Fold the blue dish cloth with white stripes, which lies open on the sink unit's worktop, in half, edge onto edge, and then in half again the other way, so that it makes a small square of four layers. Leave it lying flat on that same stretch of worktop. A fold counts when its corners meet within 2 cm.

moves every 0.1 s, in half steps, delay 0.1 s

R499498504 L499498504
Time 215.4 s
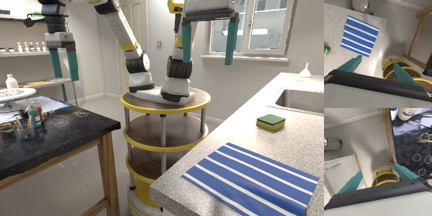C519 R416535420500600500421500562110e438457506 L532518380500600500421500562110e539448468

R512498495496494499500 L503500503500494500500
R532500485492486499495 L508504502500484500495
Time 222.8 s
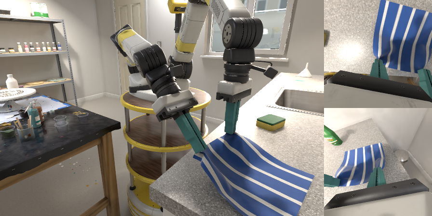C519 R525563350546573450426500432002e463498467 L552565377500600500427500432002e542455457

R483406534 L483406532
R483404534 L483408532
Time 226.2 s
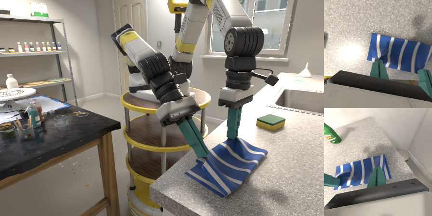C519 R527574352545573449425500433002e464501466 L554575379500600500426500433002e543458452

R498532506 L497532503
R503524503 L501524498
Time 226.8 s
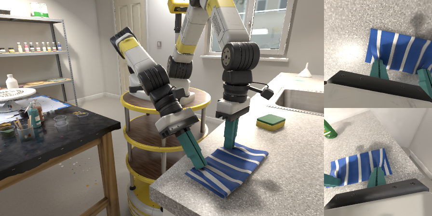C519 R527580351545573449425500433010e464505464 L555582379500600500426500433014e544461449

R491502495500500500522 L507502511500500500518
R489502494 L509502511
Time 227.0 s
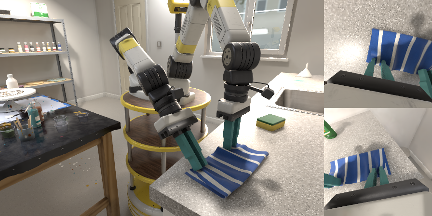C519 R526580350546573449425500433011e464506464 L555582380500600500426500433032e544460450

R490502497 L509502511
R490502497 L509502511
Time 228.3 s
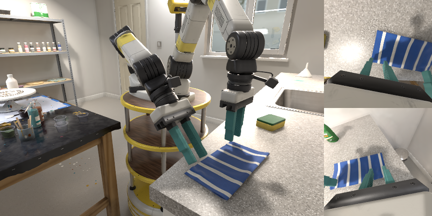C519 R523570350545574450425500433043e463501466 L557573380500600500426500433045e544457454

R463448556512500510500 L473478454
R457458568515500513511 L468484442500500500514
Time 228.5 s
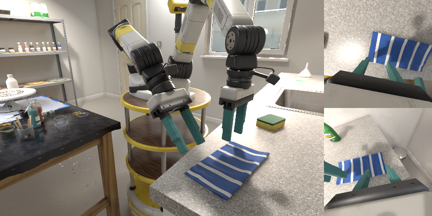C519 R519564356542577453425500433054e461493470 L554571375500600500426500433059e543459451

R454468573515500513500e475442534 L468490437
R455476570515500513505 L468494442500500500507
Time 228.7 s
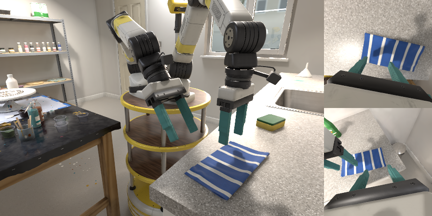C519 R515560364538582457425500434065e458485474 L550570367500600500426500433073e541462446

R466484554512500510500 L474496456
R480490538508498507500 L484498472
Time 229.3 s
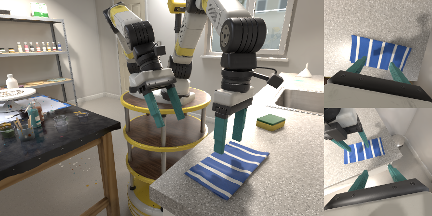C519 R509558372534586462426500433070e455479479 L546570360500600500426500433080e539467441

hold
hold
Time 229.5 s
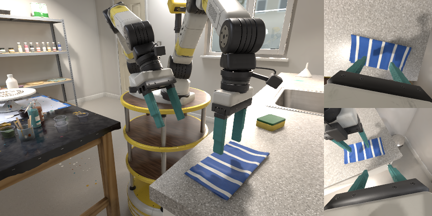C519 R509558373534586463426500433070e455478479 L546570360500600500426500433080e540467441

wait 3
R502498501
hold
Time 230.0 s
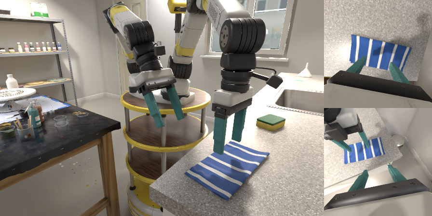C519 R509558372534586463426500433070e456479478 L546570360500600500426500433080e540467441

hold
R499498504
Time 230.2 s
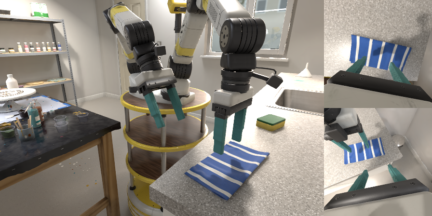C519 R509558372534586463426500433070e456479478 L546570360500600500426500433080e540467441

hold
R492496512501500503503 L497508501
R478490529 L497528501500498500500
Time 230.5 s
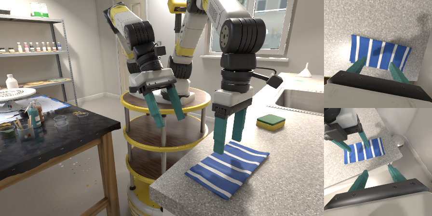C519 R509558373534586463426500433070e455478479 L546570360500600500426500433080e540467441

R463484551503500503506 L497540501
R446478571507500504500 L497540501498498499500
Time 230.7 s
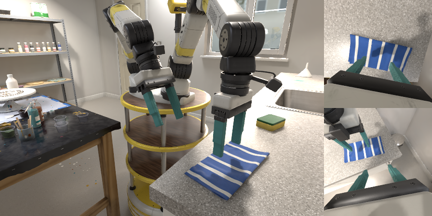C519 R506557376533587463426500433075e452474483 L545574360500600501426500432080e540469439

R438474583506500506504 L499534502
R434474588506500506500 L499528504
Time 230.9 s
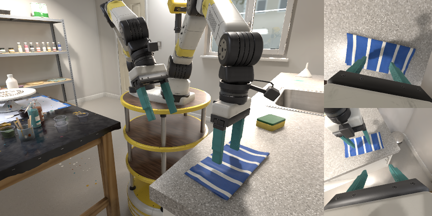C519 R500555384531589465426500433080e448467490 L545579359500600500427500432080e539470438

R434474588508500507504 L501518504500504500500
R432474588508498507500 L501506504500514500500
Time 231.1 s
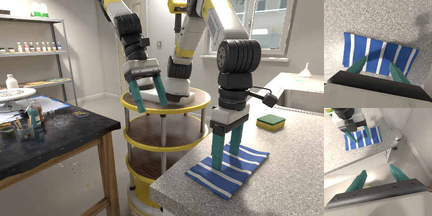C519 R493552394529590467425499433084e445461498 L545582360500600500426500432080e540471437

R432474588508498507504 L503500505500526500497
R433476586508500507500 L503500505500538500490
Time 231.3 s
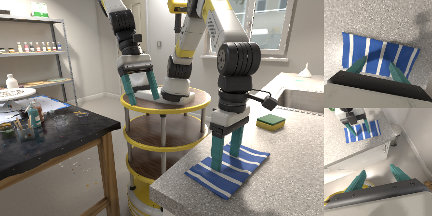C519 R485549404527592470426499433088e441456506 L545582360500600500422500438080e540471437

R435476586508500507504 L502500507500544500490
R434474588508498507500 L502500507500546500490
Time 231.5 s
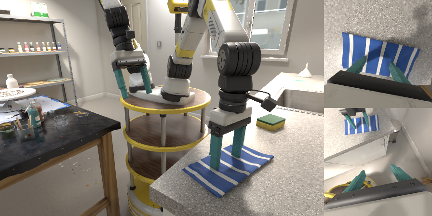C519 R478547413524593472426499433092e440452514 L546582360500600500413500450080e542471438

R434474588508498507504 L499500508500548500500
R432474588508500507500 L499500508500548500509
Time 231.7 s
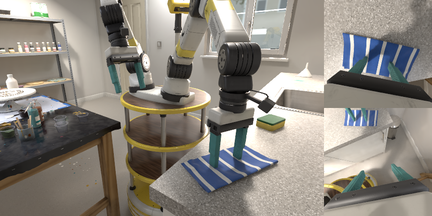C519 R471544423522594475426499433096e439448523 L546582360500600500406500466070e543471438

R432474588509500505504 L499500508500548500500
R433474586509500505500 L499500508498550499500
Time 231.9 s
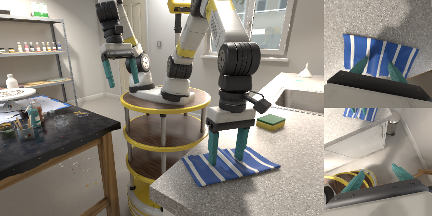C519 R464541432520595477426499433100e439445532 L546582361500600500401500484070e544471438

R433474586508498507505 L498500508498550499500
R432474588508498507500 L495500509500548500500
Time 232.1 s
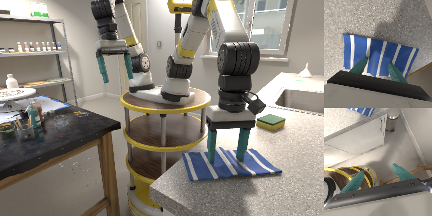C519 R457539441518596480426500433105e441442540 L546582362500600500400500502070e545471439

R432474588508500507503 L495500509500548500500
R433474586506500506500 L495500509500548500500
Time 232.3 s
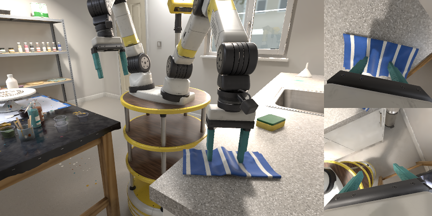C519 R449536451516597483426500432108e444441548 L545582362500600500402500520070e547470440

R443478574506500506500 L493500508500548500500e516504501
R457484556 L495500509500546500500
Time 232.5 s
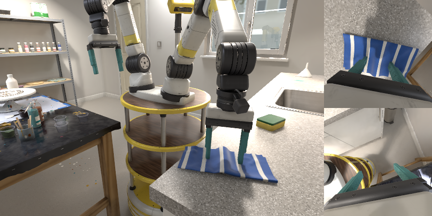C519 R443533460513598485426499432108e448439555 L545582363500600500407500538079e548471440

R474490536503500503500 L495500509500538500500
L494500506500526500500
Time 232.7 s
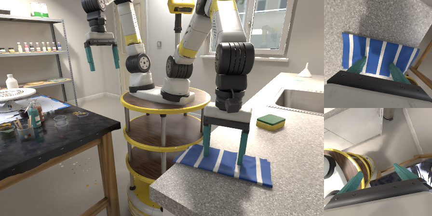C519 R439532465512598486426499432108e449439557 L544582364500600500415500552079e549470441

R496498505502500501500 L496500505500516500500
L499500504500508500500
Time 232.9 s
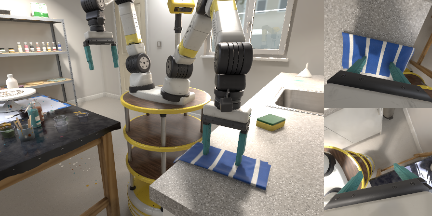C519 R438532466512598486426499432108e449439557 L544582364500600500420500559079e550470441

L499500504500504500500
hold
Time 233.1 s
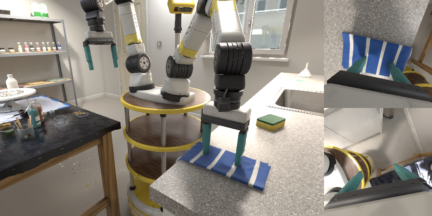C519 R438532466512598487426500432108e449439557 L544582364500600500421500561079e550470441

hold
L492480499498500499493
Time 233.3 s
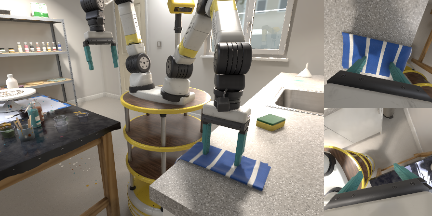C519 R438532466512598487426500432108e449439557 L544582364500600500421500562079e550470441

L484458497497498495490
L477442505490498486487
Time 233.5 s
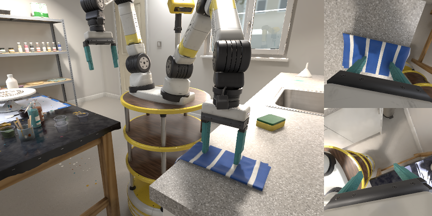C519 R438532466512598487426500432108e449439557 L542578363502600499421502561079e548468442

L470438516484500478483
L462446526477500467500
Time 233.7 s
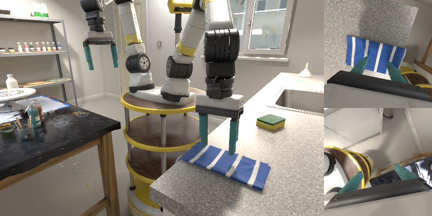C519 R438532466512598487426500432108e449439557 L539571365510599493422512561062e543462447

L458458533469500459497
L455472536467500454500
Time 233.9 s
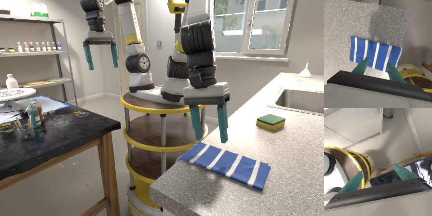C519 R438532466512598487426500432108e449439557 L534567368524595481425531558059e535456454

L454484538467500454497
L450498539466500456500e426494508
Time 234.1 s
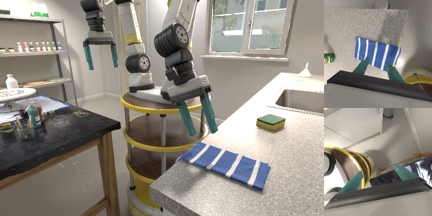C519 R438532466512598487426500432108e449439557 L529565372540586470432550553056e526452458

L447510540466500456500
L450522539466500454500
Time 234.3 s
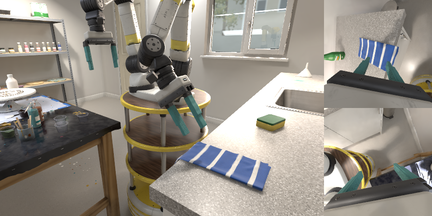C519 R438532466512598487426500432108e449439557 L523567377553574459442567546056e518453458

L454526533465500453500
L464532526464498455500
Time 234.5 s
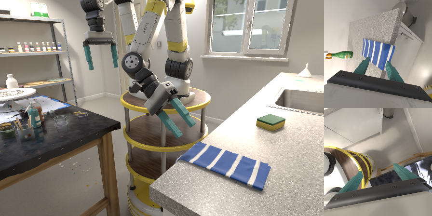C519 R438532466512598487426500432108e449439557 L518570381565557450455582536056e506458453

L472536521467500458497
L483536514473500466500
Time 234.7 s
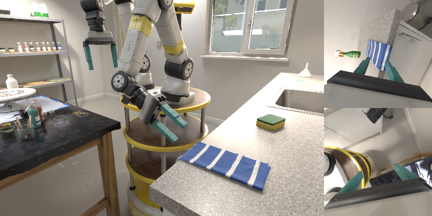C519 R438532466512598487426500432108e449439557 L515574383573539444469592524056e493468448

L493530508480500477500
L498518506490500486500
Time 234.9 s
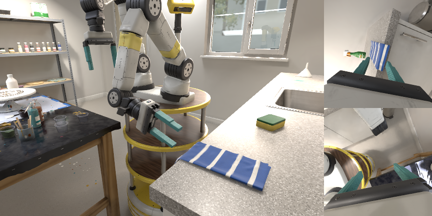C519 R438532466512598487426500432108e449439557 L514577384576528441478596517053e484476445

L501506504495500494500
L501502503
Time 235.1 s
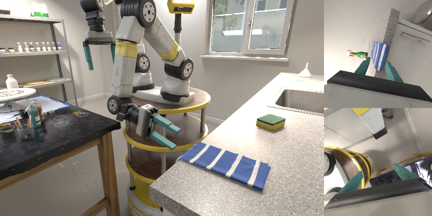C519 R438532466512598487426500432108e449439557 L514578384576524440481597515053e482478444

hold
hold
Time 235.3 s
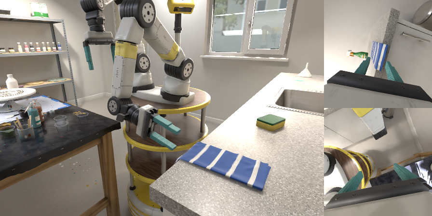C519 R438532466512598487426500432108e449439557 L514579384576524440481597515053e482478444

hold
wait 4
L504500501
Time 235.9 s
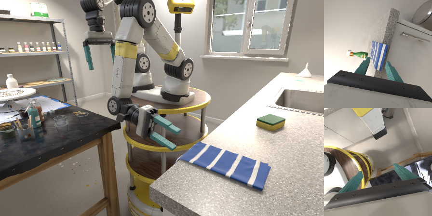C519 R438532466512598487426500432108e449439557 L514579384576525440481597515053e482478444

hold
hold
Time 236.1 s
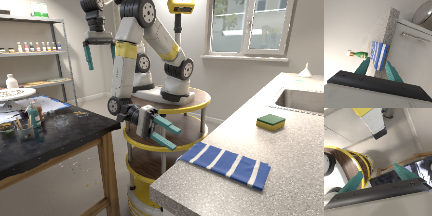C519 R438532466512598487426500432108e449439557 L514579384576525440481597515053e482479444

hold
L505506497494500492500
L513512492488500484500
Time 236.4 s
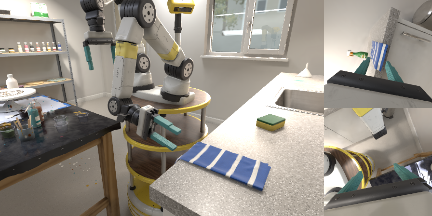C519 R438532466512598487426500432108e449439557 L514579384577524440481597514053e480481443

L519516487486500483500
L526512483488500486500
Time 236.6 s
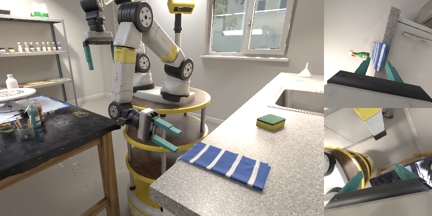C519 R438532466512598487426500432108e449439557 L516581382578515439488599509053e477487440

L526506483494500492500
L523502486e513512485
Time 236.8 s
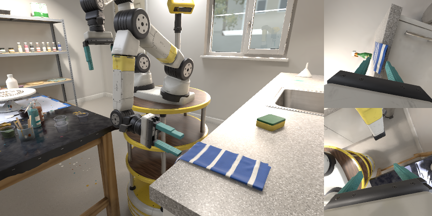C519 R438532466512598487426500432108e449439557 L519582380579509439493600505053e476491439

L518498489
L518498491500500500487
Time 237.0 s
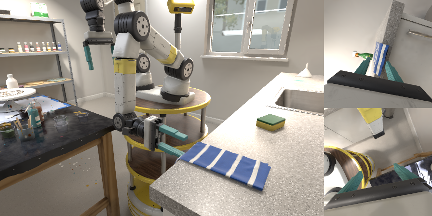C519 R438532466512598487426500432108e449439557 L521582378579509439493600505053e478491437

L510494495
L500492500500500500472
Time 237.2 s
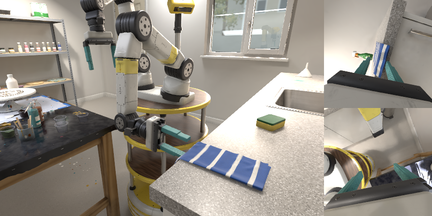C519 R438532466512598487426500432108e449439557 L523582377579509439493600505053e479490437

L496490505
L496490507500500500484
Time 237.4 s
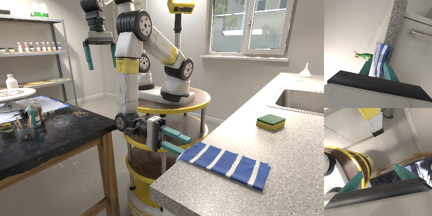C519 R438532466512598487426500432108e449439557 L522581377579509439493600505025e479490437

L499494504
L503498499500500500494
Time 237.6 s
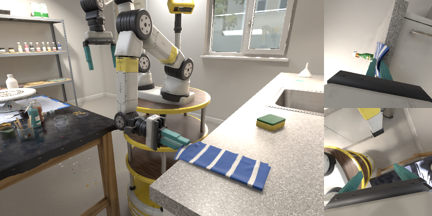C519 R438532466512598487426500432108e449439557 L522580378579509439493600506012e479489438

L507502498500500500494
L507506498
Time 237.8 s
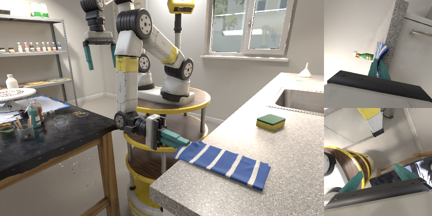C519 R438532466512598487426500432108e449439557 L522580377579509439493600506008e479489438

hold
L502498501
